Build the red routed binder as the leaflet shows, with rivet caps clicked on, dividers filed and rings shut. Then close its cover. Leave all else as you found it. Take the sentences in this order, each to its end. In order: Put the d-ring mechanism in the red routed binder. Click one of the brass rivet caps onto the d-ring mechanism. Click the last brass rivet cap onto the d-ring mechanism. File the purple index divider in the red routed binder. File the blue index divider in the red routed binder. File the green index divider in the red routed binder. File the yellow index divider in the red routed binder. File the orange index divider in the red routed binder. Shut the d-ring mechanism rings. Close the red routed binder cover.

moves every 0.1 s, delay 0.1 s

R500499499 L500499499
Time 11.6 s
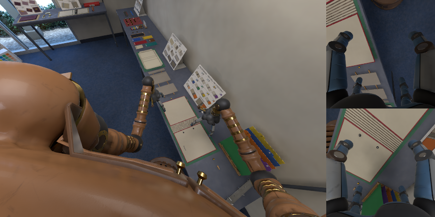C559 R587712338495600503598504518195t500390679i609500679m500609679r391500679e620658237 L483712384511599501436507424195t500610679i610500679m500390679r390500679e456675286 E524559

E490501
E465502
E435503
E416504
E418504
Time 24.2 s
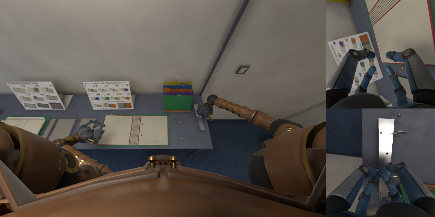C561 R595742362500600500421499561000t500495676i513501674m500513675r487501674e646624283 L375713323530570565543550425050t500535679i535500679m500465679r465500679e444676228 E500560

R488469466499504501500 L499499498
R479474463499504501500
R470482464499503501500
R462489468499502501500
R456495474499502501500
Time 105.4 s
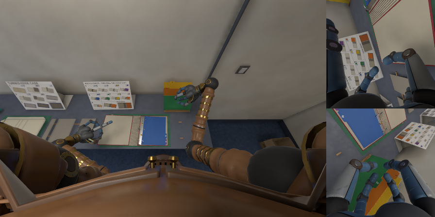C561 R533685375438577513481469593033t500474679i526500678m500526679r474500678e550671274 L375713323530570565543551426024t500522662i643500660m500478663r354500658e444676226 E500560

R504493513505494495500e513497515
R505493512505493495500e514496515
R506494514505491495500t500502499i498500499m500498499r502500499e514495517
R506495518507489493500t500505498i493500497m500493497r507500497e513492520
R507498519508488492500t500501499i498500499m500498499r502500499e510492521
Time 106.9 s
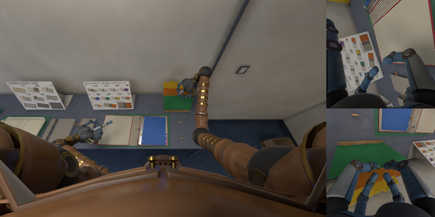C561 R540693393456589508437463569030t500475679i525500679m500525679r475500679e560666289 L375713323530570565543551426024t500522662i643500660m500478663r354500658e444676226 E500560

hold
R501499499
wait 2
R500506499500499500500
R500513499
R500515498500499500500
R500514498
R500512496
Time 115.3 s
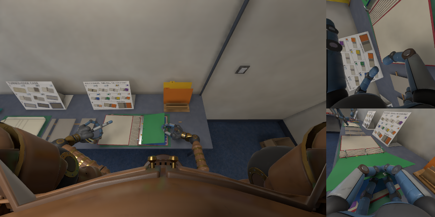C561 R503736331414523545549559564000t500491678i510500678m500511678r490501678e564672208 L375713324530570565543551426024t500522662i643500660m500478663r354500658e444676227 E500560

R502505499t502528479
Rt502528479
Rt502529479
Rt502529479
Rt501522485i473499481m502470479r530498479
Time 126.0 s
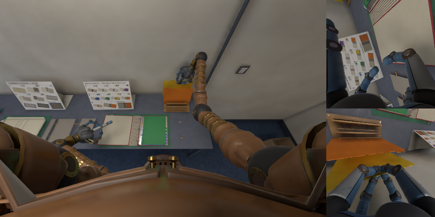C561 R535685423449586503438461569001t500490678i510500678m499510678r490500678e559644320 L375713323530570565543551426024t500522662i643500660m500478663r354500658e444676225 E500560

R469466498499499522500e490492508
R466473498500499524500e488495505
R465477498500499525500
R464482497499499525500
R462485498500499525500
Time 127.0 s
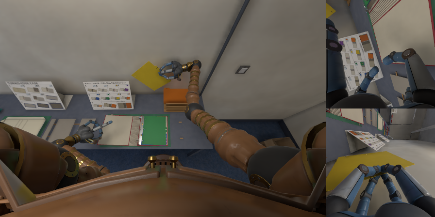C561 R493662421402519500487431572000t500490678i510500678m499510678r490500678e544646316 L375713323530570565543551426024t500522662i643500660m500478663r354500658e444676225 E500560

R484508465481510506500
R493515457480510505500
R500520452480510505500
R505523451481510505500
R507524452482509504500
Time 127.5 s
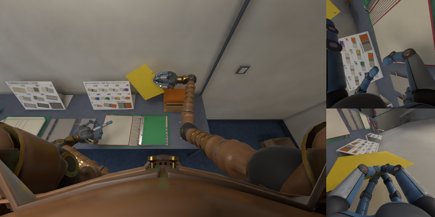C561 R487669401402512514509460591000t500490678i510500678m499510678r490500678e542666284 L375713323530570565543551426024t500522662i643500660m500478663r354500658e444676226 E500560

R507524454483507504500
R507524456485507504500
R509525457486507504500i463501469m501464470
R510525457486507504500
R511526457485507504500
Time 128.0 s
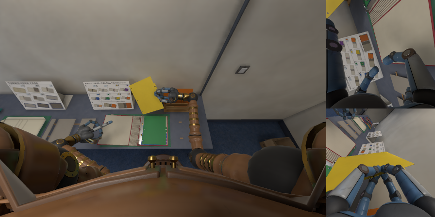C561 R490682378404512526525490596000t500490678i510500678m499510678r490500678e561676252 L375713323530570565543551426024t500522662i643500660m500478663r354500658e444676226 E500560

R512528456485507504500
R512529455485507504500
R513529455485507504500
R513530456484507504500
R512532458484508504500
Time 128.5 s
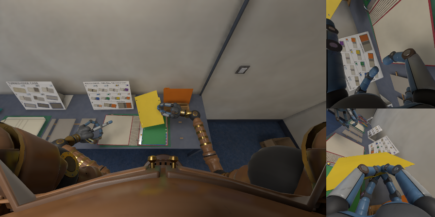C561 R496698354408516535538521590000t500490678i510500678m499510678r490501678e585673226 L375713324530570565543551426024t500522662i643500660m500478663r354500658e443676226 E500560

R510533460483508503500
R509535461482508503500
R508536466483508504500
R508536474485507504500
R506531483489505502500
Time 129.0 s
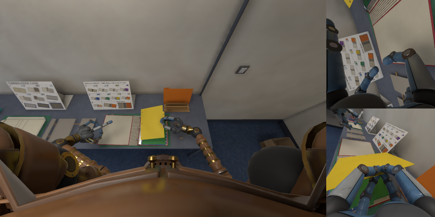C561 R501718335413523543549551571000t500490678i510500678m499510677r490501678e593668210 L375713324530570565543551426024t500522662i643500660m500478663r354500658e443676227 E500560

R503523492495502501500
R501514497
R501506499
Ri463502469r537498470
hold
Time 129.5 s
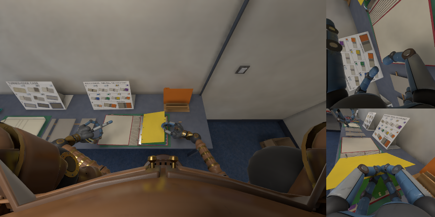C561 R503728331414525545550557565000t500490678i510500678m499510677r490501678e591668209 L375713324530570565543551426024t500522662i643500660m500478663r354500658e443676227 E500560

hold
R500500500499500500500
R500502500498500499500
R500502500
R500503500499500500500
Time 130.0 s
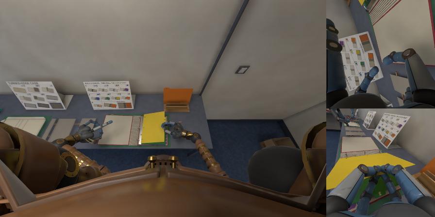C561 R502728332414527544551557565000t500490678i510500678m499510677r490500678e592668210 L375713324530570565543551426024t500522662i643500660m500478663r354500658e443676227 E500560

R499504499
R500504498
R501505498500500501500
R501505499
R501506499500500501500
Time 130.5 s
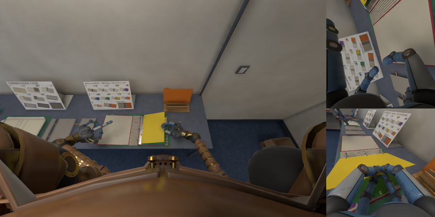C561 R502731332414526544550558564000t500490678i510500678m499510677r490500678e590669211 L375713324530570565543551426024t500522662i643500660m500478663r354500658e443676227 E500560

R502507499500500502500e499502505
R502509499500500503500
R502509499500500503500
R501509499500500503500
R501509499500500503500
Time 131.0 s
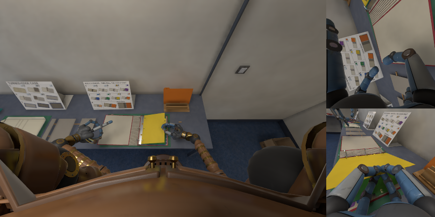C561 R503736332413523544548560564000t500490678i510500678m499510677r490500678e588670213 L375713324530570565543551426024t500522662i643500660m500478663r354500658e443676227 E500560

R501506499t499525483i463503469
hold
hold
hold
Rt500513492i479502486m501480487r520499487
Rt500500499i499500500m500499500r501500500
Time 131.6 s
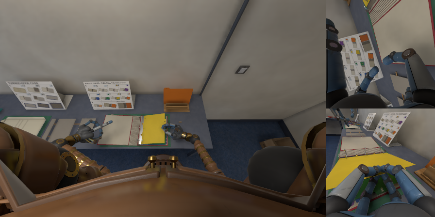C561 R503738332413521544547561564002t500489678i511500678m499511678r489501678e587670214 L375713324530570565543551426024t500522662i643500660m500478663r354500658e443676227 E500560

Rt500499500i501500500m500501500r499500500
Rt500499500i501500500m500501500r499500500
Rt500498499i503501499m500502499r498499499
Rt500496499i504500499m501503499r496499499
Rt500496500
Ri503500500r496499500
Rr498500500
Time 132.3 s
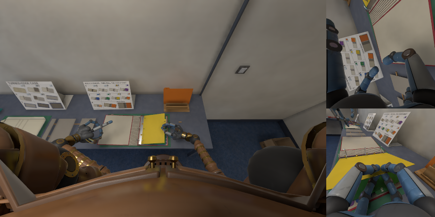C561 R503738332413521544547561564012t500484678i515500678m500515678r484500678e587670214 L375713324530570565543551426024t500522662i643500660m500478663r354500658e443676227 E500560

Rr500500501
R501502499499500497500t500494500i506500500m500507500r495500500
R502506499496500492500t500493500i508500501m500510501r493500501
R503508499494499488500i506500501r495500500
R504509500493500487500t500492501i509500501m501509501r492500501
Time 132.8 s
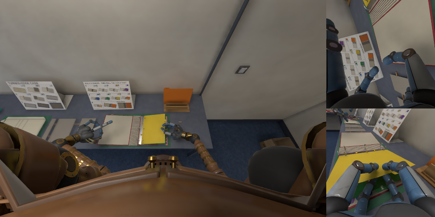C561 R504741332415533541553559561027t500477679i523500679m499524678r477500679e590670214 L375713324530570565543551426024t500522662i643500660m500478663r354500658e443676227 E500560

R506507499495501489500t500495500i505500500m501504500r495500500
R510503497497500494500t500493500i508500500m500506500r492500500
R514500495499500497500e510496497
R516500495500500499500
R515496495r498499500
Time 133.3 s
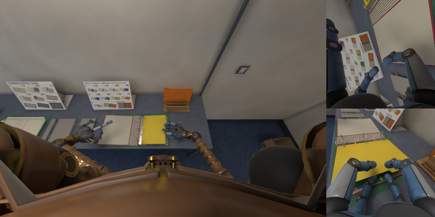C561 R510744330420544540559556558043t500469679i531500679m500531679r468501679e596668213 L375713324530570565543551426024t500522662i643500660m500478663r354500658e443676227 E500560

R515489495t500499500
R516483495
R516479495
R511473501502497498500
R504466513506492495500r501500500e510499511
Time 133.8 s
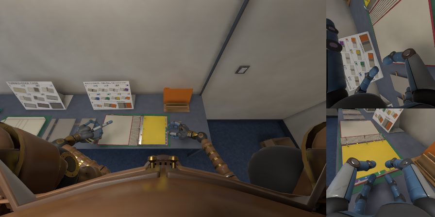C561 R518734329420545539559555559044t500468679i532500679m500532679r468500679e600664208 L375713324530570565543551426024t500522662i643500660m500478663r354500658e443676227 E500560

R497461525509488493500e505505525
R493459532509486492500e496510533
R493461536509487493500e488514538
R494463540509488493500
R496467539508488493500
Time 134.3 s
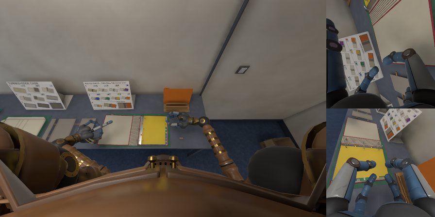C561 R515712347418551527548535580044t500468679i532500679m500532679r469500679e597670226 L375713324530570565543551426024t500522662i643500660m500478663r354500658e443676226 E500560

R497472536508489493500
R498477533508491493500i499500500r501500500
R500482525506492494500t500501500m500499500r500501500
R503488518505493495500e462505527
R505491516505493496500e460503525
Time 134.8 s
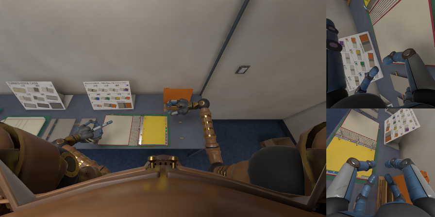C561 R515701363420557520536519591043t500469679i531500679m500531679r469500679e575676245 L375713323530570565543551426024t500522662i643500660m500478663r354500658e444676226 E500560

R505492514505493496500i499500500r501500500e447501526
R504493513505493495500e439498528
R506491515506493494500e445494533
R505491515506492494500t500501500i499500500m500499500e455491534
R509490520507490493500t500503499i496500498m500496498r504500498e462487541
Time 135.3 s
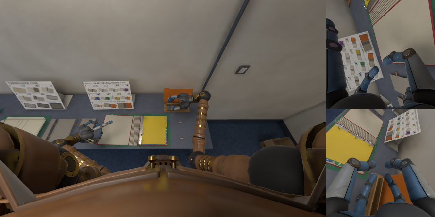C561 R518697371422561515523506597042t500469679i530500679m500531679r470500679e548674261 L375713323530570565543551426024t500522662i643500660m500478663r354500658e444676226 E500560

R511488525508488492500t500501500i499500500m500499500r501500500
R513487527509487491500t500503499i495500498m500495498r505500498
R514488527510487490500t500500501i501500501m500501501r499500501
R514488527510487490500t500502499i497500499m500497499r503500499
R514488527510487491500t500507496i489500495m500490495r511500495e506486535
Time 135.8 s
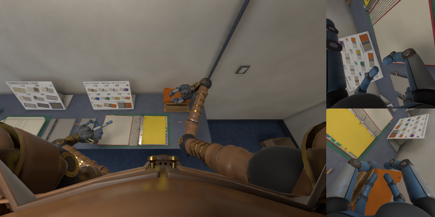C561 R525691385430571507498488599037t500472678i527500678m500528678r472500678e538665284 L375713323530570565543551426024t500522662i643500660m500478663r354500658e444676226 E500560

R514488527510488491500t500499500i501500500m500501500r499500500e516489530
R515489526510488491500t500504499i494500498m500494498r506500498e519490527
R514489524510487492500t500495503i506500504m500506504r494500504e515488526
R513491523510488492500t500500501i500500501m500501501r500500501e509487524
R512494522510488491500t500507497i489500495m500490495r511500495
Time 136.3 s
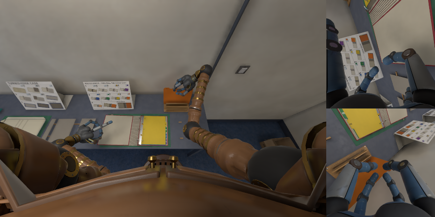C561 R532686399441580505470473591033t500473678i524500678m500525678r475500678e546659300 L375713323530570565543551426024t500522662i643500660m500478663r354500658e444676226 E500560

R512495521510488491500t500502501i501500501m500500501r499500501
R511497520510488492500t500503499i495500498m500495498r505500498
R511500518510487492500t500496503i507500504m500507504r493500504
R509504514510488492500t500498501i505500502m500504502
R507508510509489492500
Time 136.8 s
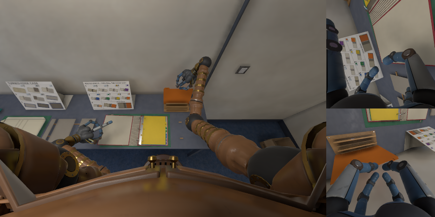C561 R538687411452588507444464575029t500475679i523500678m500524678r477500678e549654308 L375713323530570565543551426024t500522662i643500660m500478663r354500658e444676225 E500560

R505512506506492494500
R502516502
R501512499
R501504498
hold
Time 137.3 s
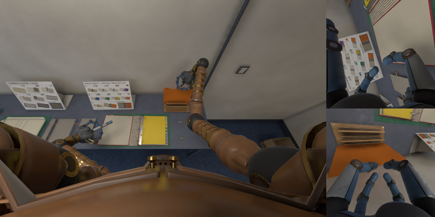C561 R540693412457590508437464569031t500475679i525500679m500525678r475500679e551654307 L375713323530570565543551426024t500522662i643500660m500478663r354500658e444676225 E500560

hold
R501506499
R500513499501499501500
R500515498
R500514497
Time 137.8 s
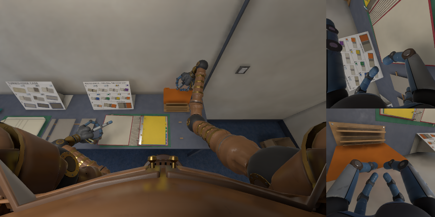C561 R539698412456589508437463568031t500475679i525500679m500525678r475500679e551655306 L375713323530570565543551426024t500522662i643500660m500478663r354500658e444676225 E500560

R500512496500500500500
R500510494
R501507494
R501506493
R501502489
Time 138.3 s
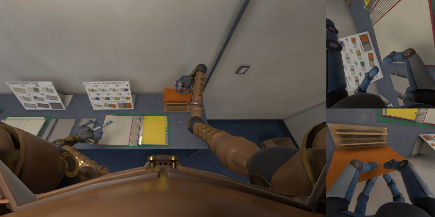C561 R539703410456589508437463568031t500475679i525500679m500525678r475500679e552657303 L375713323530570565543551426024t500522662i643500660m500478663r354500658e444676225 E500560

R501499486
R501498490
hold
hold
Rt500503500i498500500m500498500r503500500
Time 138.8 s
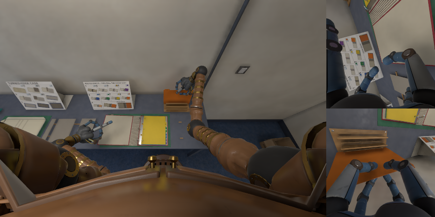C561 R539703407456589508437463568031t500475679i525500679m500525678r475500679e552660300 L375713323530570565543551426024t500522662i643500660m500478663r354500658e444676226 E500560

Rt500505500i496500500m500496500r505500500
hold
Rt500505500i495500500m500496500r505500500
Rt500505500i495500500m500496500r505500500
Rt500505500i495500500m500496500r505500500
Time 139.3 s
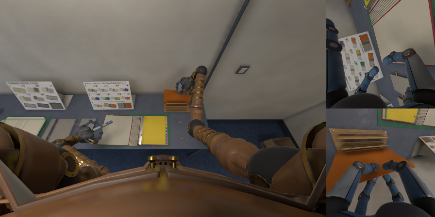C561 R539703407456589508437463568020t500482679i520500679m500521679r481500679e552660300 L375713323530570565543551426024t500522662i643500660m500478663r354500658e444676226 E500560

Rt500505500i495500500m500496500r506500500
Rt500505500i495500500m500495500r506500500
Rt500505500i495500500m500495500r506500499
Rt500505500i494500500m500495500r507500499
Rt500500499i494500500m500495500r501499499
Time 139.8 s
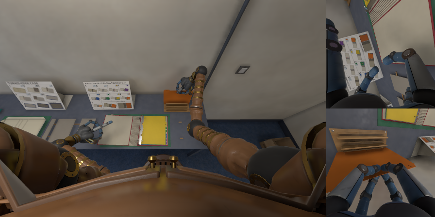C561 R539703407456589508437463568008t500488680i514500679m500515679r487501680e552660300 L375713323530570565543551426024t500522662i643500660m500478663r354500658e444676226 E500560

Rt500499499i494500499m500500499
Rt500503499i496500498m500498499r504499498
Rt500514493i483501489m501484490r520500489
Rt500524486i469501477m501469479r534499477
R501498498t500530479i460500466m500460468r542499466
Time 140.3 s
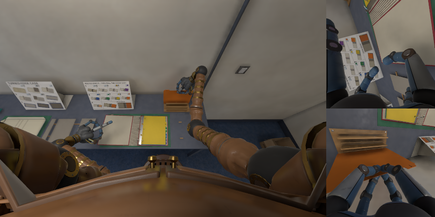C561 R539703407456589508437463568003t500490679i510501679m500513678r489501679e552660300 L375713323530570565543551426024t500522662i643500660m500478663r354500658e444676226 E500560

R501489496i461499467m500461469
R500479494r540499468
R500475493t500527480i462499469
R499474492500499502500
R499472488500498510500
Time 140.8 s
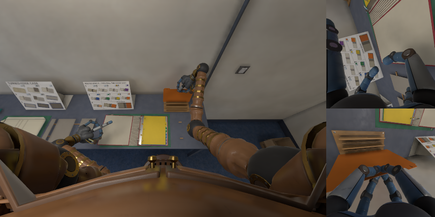C561 R539693404455589508437462567001t500491678i510501678m500512678r490501679e551660300 L375713323530570565543551426024t500522662i643500660m500478663r354500658e444676226 E500560

R498472484500498518500
R496476482500498523500
R493481480499498524500e514507491
R492487479497498525500e519508489
R493492480494499525500e515507490
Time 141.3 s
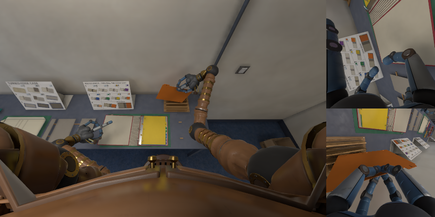C561 R534680394424565505454441566001t500491678i510501678m500512678r490501679e556663295 L375713323530570565543551426024t500522662i643500660m500478663r354500658e444676226 E500560

R492495480493499524500e510506489
R490498478492500523500e509508484
R488500475488506517500e505512474
R487502470483510511500
R486506467481512509500
